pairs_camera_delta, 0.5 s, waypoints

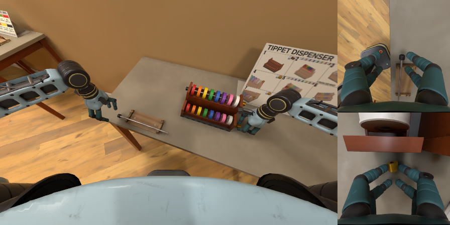R 380 73 573, -5 51 86, 32 -81 50, 18, tips 19 -18 130, 19 16 130, -19 11 128, -19 -11 129. L -291 0 535, 1 53 85, 35 -80 49, 52, tips 19 34 131, 19 -34 131, -19 -34 131, -19 34 131. Base. Head 0 58. Camera 541, 0 -53 -85

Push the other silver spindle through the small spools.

R: position x=+7 y=+9 z=-6 rotation rx=-0.2 ry=+0.0 rz=+0.0 grip=-15 thumb thumb_x=+0 thumb_y=+4 thumb_z=-1 index index_x=+0 index_y=-7 index_z=-2 middle middle_x=+0 middle_y=+0 middle_z=+0 ring ring_x=+0 ring_y=+0 ring_z=+0 | L: position x=+0 y=+0 z=+0 grip=+2 thumb thumb_x=+0 thumb_y=+2 thumb_z=+0 index index_x=+0 index_y=-1 index_z=+0 middle middle_x=+0 middle_y=-2 middle_z=+0 ring ring_x=+0 ring_y=+2 ring_z=+0 | base forward=+0 left=+0 turn_left=+0.0
